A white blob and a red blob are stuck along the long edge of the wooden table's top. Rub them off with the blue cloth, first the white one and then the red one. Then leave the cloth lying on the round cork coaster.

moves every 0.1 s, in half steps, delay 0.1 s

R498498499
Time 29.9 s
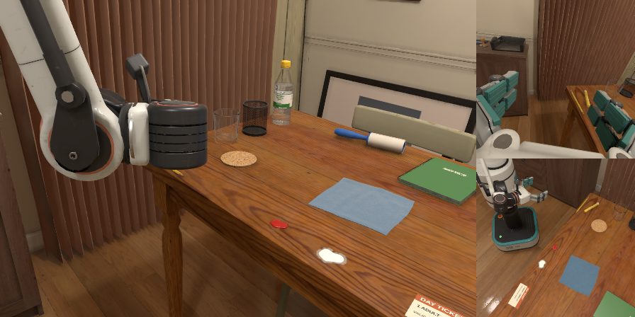C525 R451556411454519587589510545120e430451353

R511498500498504499500
R531500503492512499500
R554504505487522501500
R567506508484528503500
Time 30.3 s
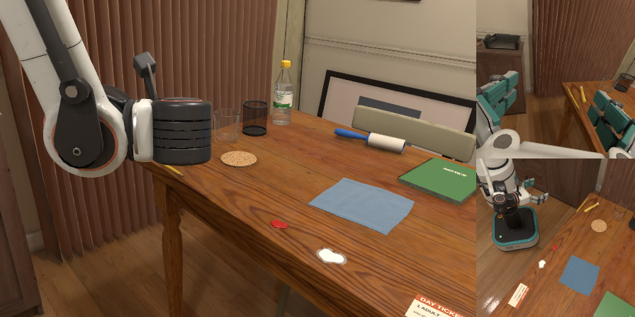C525 R458557412461524589592512537120e429450353

R576506509482530502500
R576506507480532501500
R576506507481532499500
R576504509481532499500
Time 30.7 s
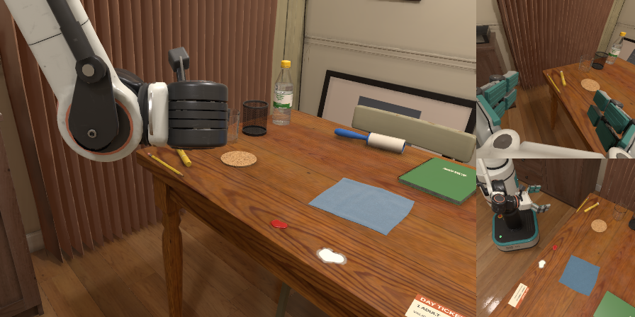C525 R475559414481536591598517513120e426447353

R578506509480532501500
R578506508480534501500
R578506508481534499500
R576504507481532499500
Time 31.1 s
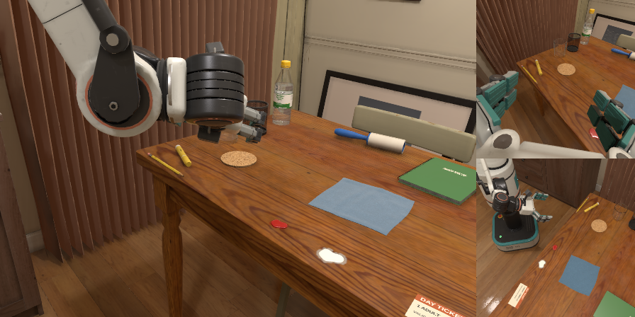C525 R493561416502549587597519487120e423445355

R576504507480532501500
R576506507480532501500
R576506507481532499500
R576504507481534499500
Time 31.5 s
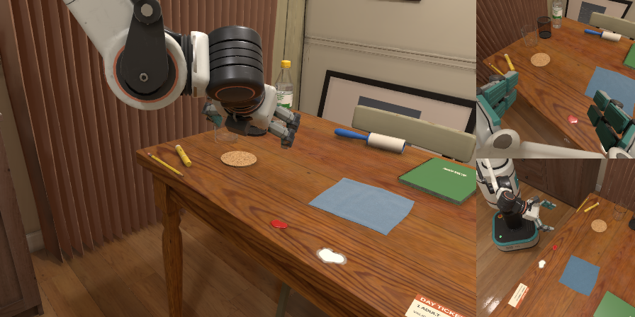C525 R511563418520561577591517463120e421444358

R576504507481534499500
R576504507481532499500
R576504507480532501500
R576504507480532501500
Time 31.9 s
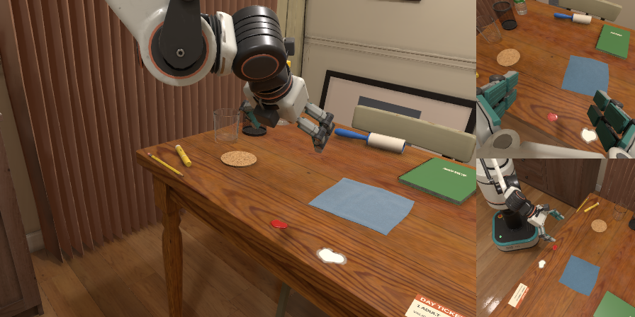C525 R528565419535572560580511440120e422445363

R574504506481532499500
R573504505481530499500
R560502505483526500500
R544500503487518500500
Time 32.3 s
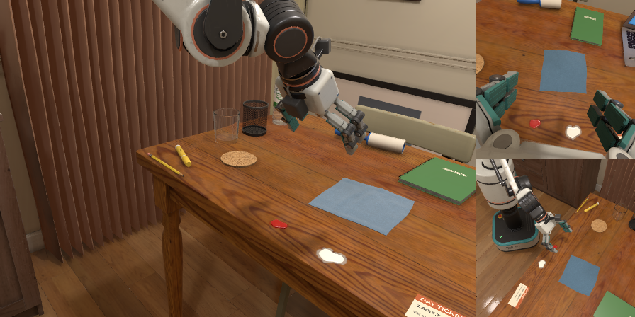C525 R544567421545579541565503424120e425449369

R523498502494510498500
hold
hold
hold
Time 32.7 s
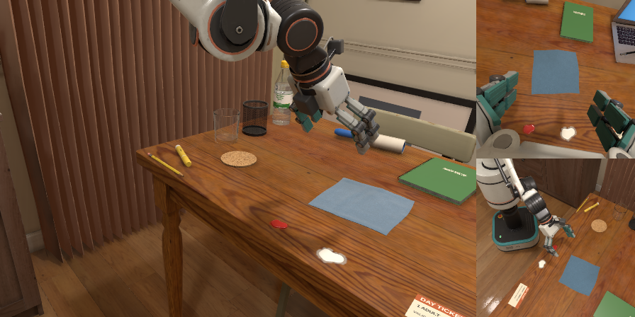C525 R547567421547580537561500421120e426450370

hold
hold
R497496497
R497494497
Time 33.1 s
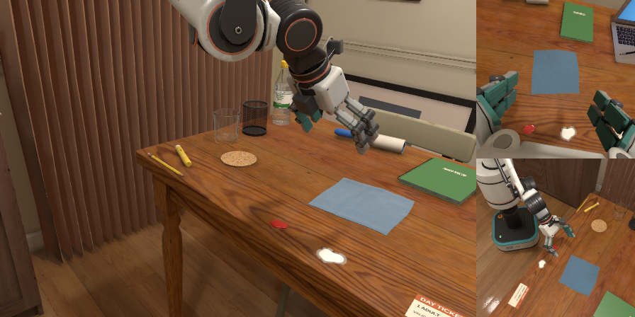C525 R547567421547580537561500421120e426450370

hold
hold
R501500498500502500493
R511514506
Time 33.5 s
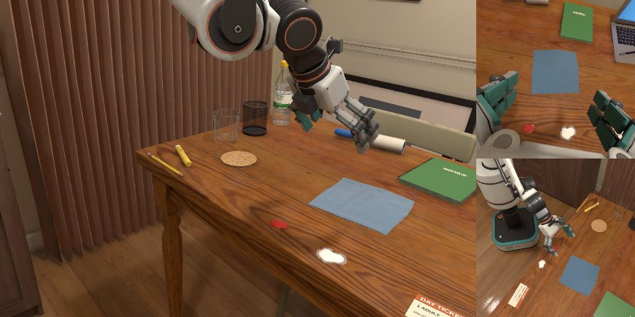C525 R547567421548580537561500421120e426450370

R522530517500500500480
R533544525
R540554530500500500486
R543558533
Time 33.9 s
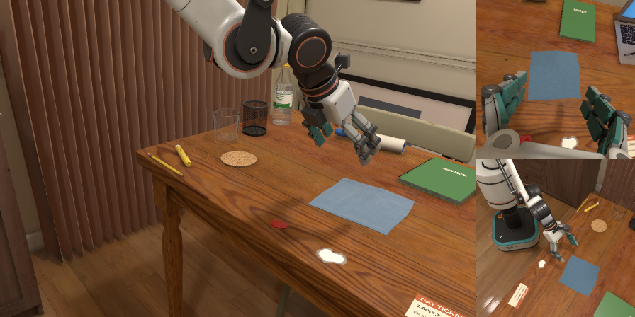C525 R554577426547580537561500421090e434460374

R543560533500500500485
R543560533
R543558533501500498484
R540554530
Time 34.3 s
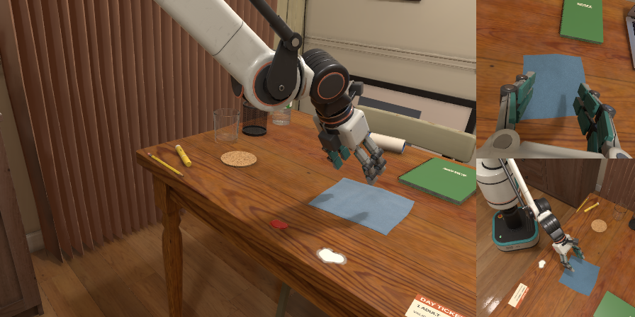C525 R564591434547580537561500421065e443476379

R535548526500500500495
R525538518
R517530513
R512528509
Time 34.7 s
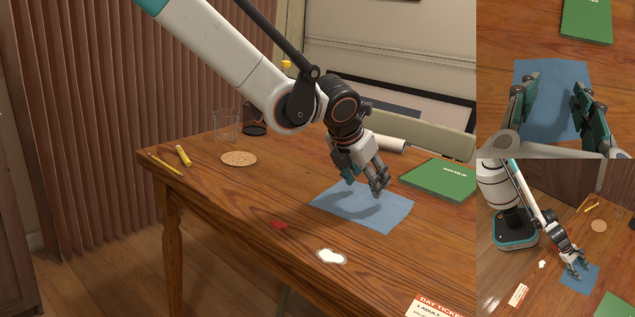C525 R571601439547580537561500421060e448488382

R510528508
R507528505
R503526503
R502514501
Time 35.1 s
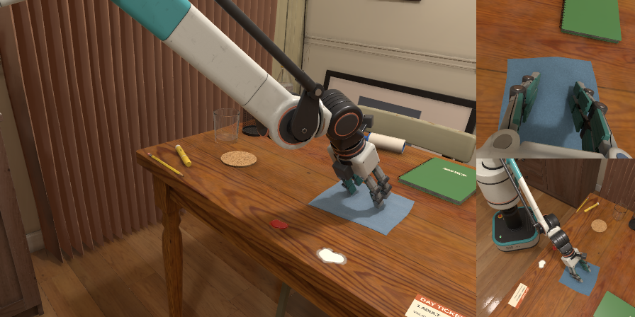C525 R573607440547580537561500421061e450495383

hold
R500510500
hold
R500510500500500500490
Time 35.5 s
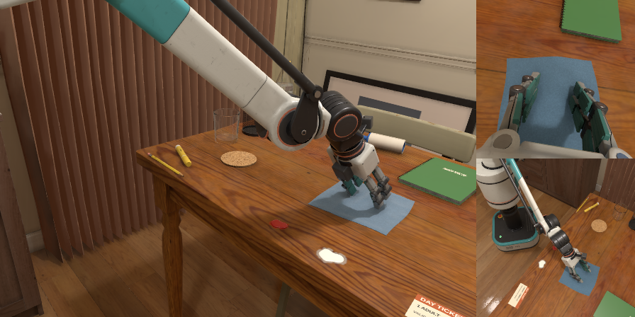C525 R573607440548580536561500421061e450495384

R500506500500500500490
R499502497500498500490
R497502497
R497504497502500501490
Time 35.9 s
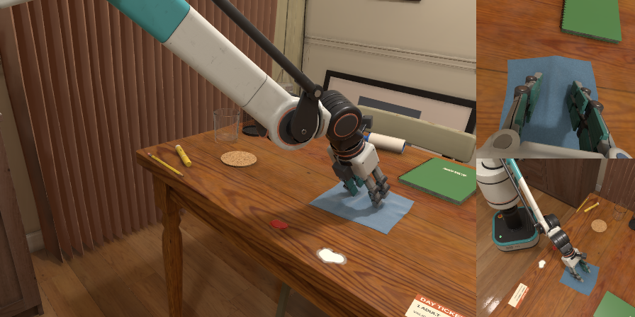C525 R573607440547580537561500421052e450495383

R495502496500500500490
R493502495500500500490
R494502498500500500490
R495502496500500500490
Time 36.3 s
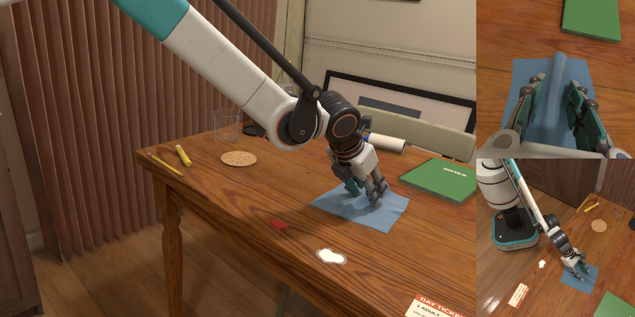C525 R572607440548580537561500421033e449494383

R497504497500500500490
R497504497499500502490
R497504497499500502490
R497504497500500500490
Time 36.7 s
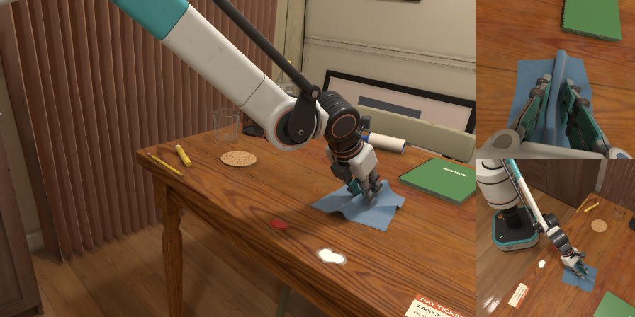C525 R572607440547580536561500421014e449493383

R497504497500500500493
R497504497500500500494
hold
hold
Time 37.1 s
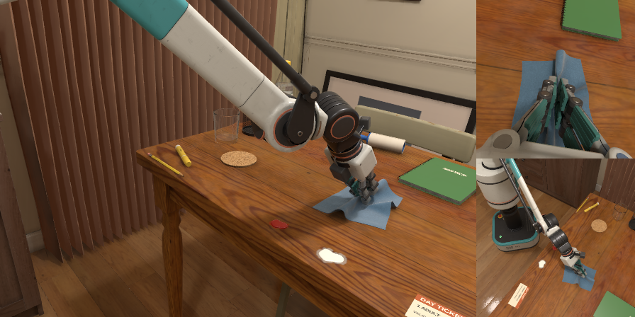C525 R571607439548580537561500421006e449493383

R498478499
R498450499500500500490
R497420497
R493402491
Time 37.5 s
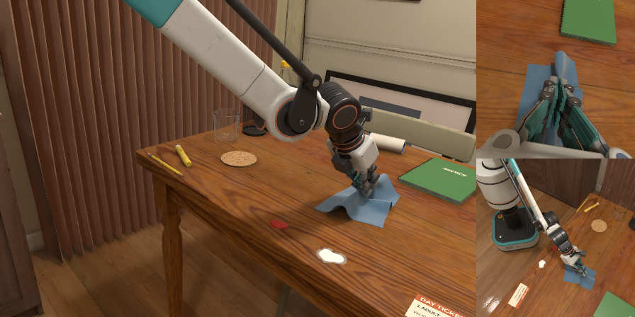C525 R572598439548580536561499421002e447486382

R483406472500502500500
R470424448500504500500
R457454426499508502500
R446482414499510502500
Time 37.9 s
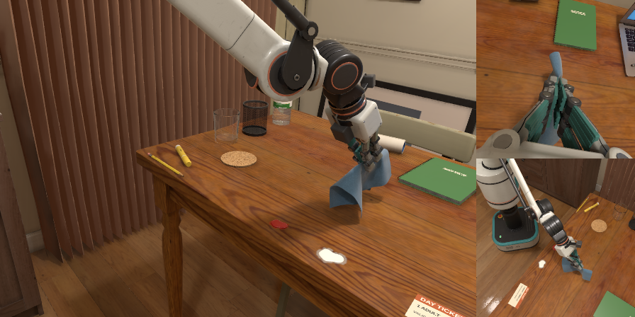C525 R565583429548580534559500419002e440470377

R446498410499510502500
R445502407499510504500
R444502409499510504500
R444500409499510504500
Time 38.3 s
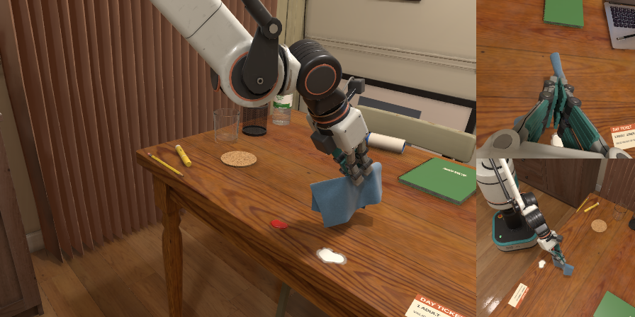C525 R553583409550581531552500415002e435459369

R446500414499508504500
R453502421497508503500
R463502437497508501500
R475500459
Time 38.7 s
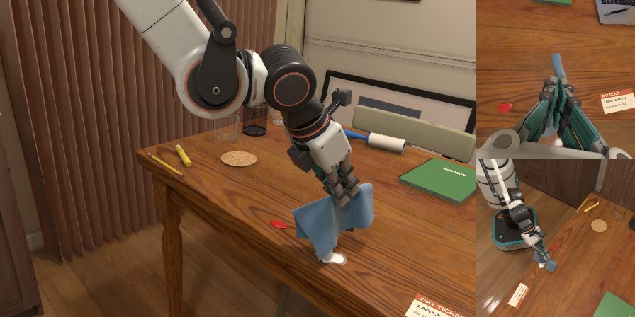C525 R543583393551582527547500412002e431453362

R487498478499502502500
hold
hold
hold
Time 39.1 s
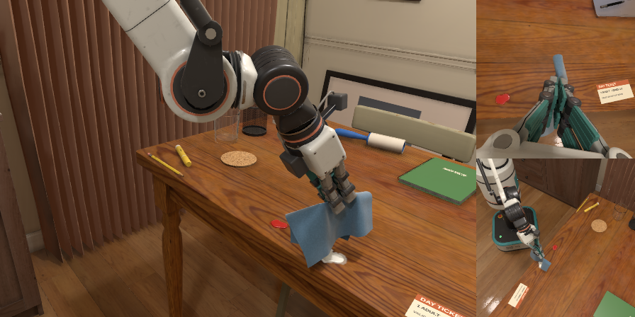C525 R542583390550582526546500411002e430452361

R498520499
R499544497
R501562498
R498572499
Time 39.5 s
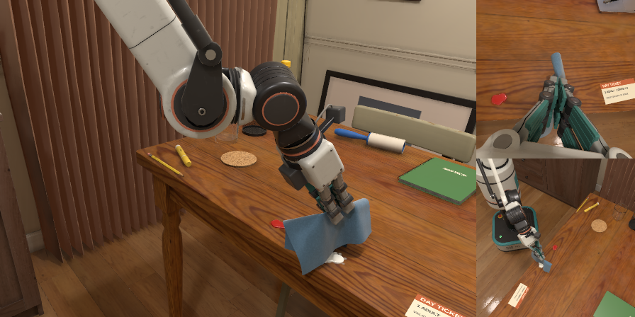C525 R542593390550582526546500411002e435458362

R496566499
R496550499
R497528503
R497510508
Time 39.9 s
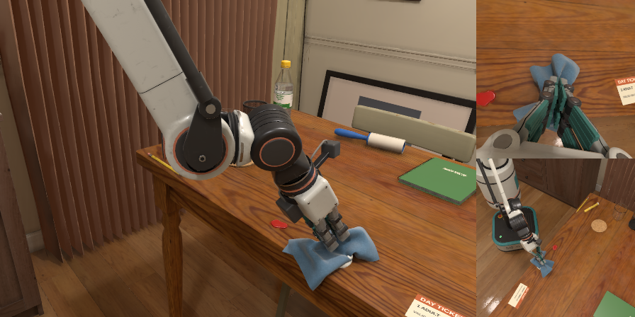C525 R542605391550582526546500411002e441467363

R493500502
R490500492
R495500485
R504502484
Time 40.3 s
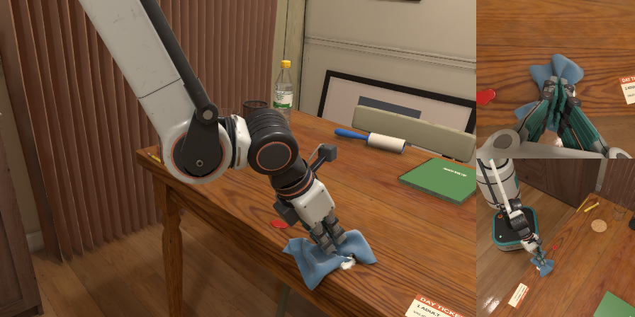C525 R541605390550582526546500411002e442467363

R512502492
R515500499
R512500509
R505500517
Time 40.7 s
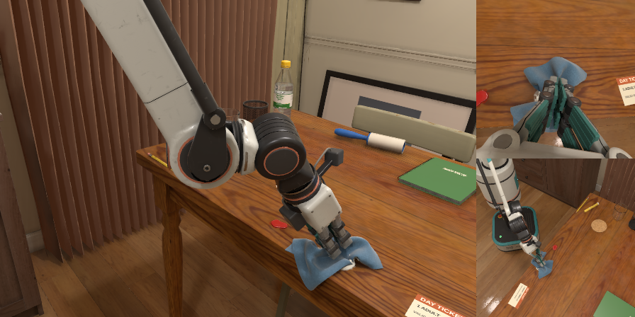C525 R544606390550583526547500411002e443469363

R494500517
R483500511
R480502497
R482502485
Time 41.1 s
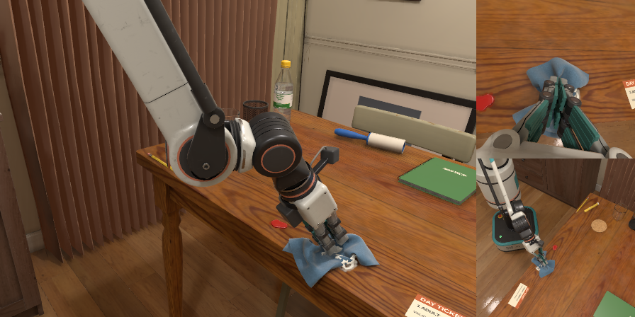C525 R541607392550582526546500411002e442469364

R493502478
R506504477
R521504484
R527504497
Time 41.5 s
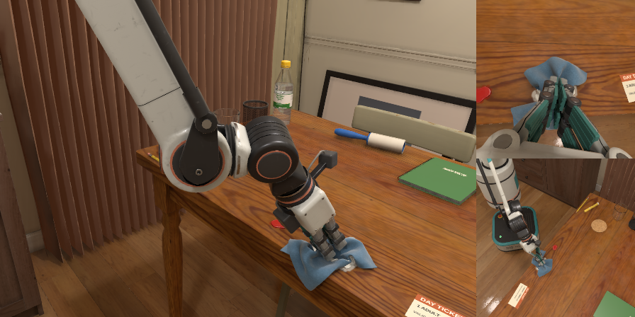C525 R542607389550583527547501411002e443469362

R521504512
R512504526
R495504526
R480504520
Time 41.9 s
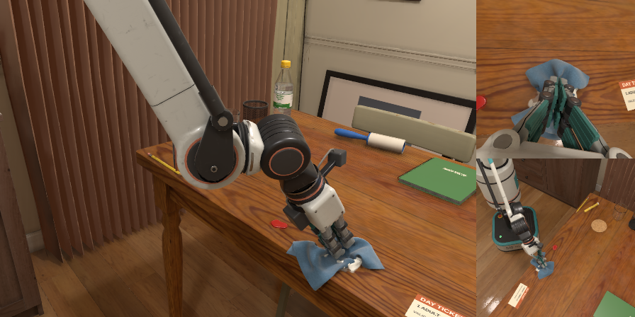C525 R544607392550583526546500411002e443470364

R473504503
R476504485
R490504471
R505504468
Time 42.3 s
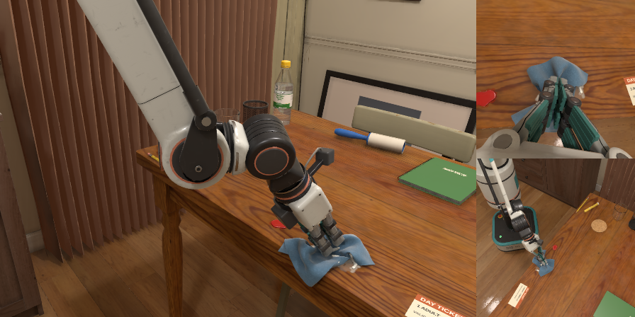C525 R540607391550582527546500411002e443468363

R508504477
hold
hold
hold
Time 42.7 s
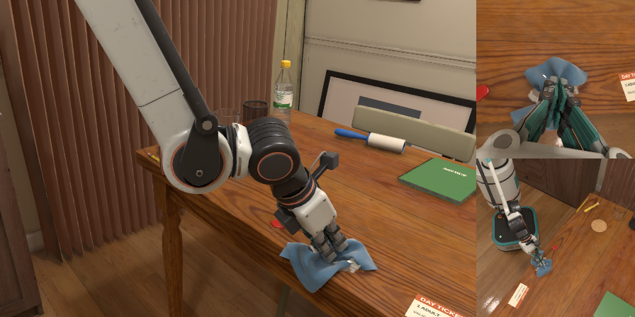C525 R541607388550582527546501411002e443469362

R516470502
R534442506
R553446518
R569468526
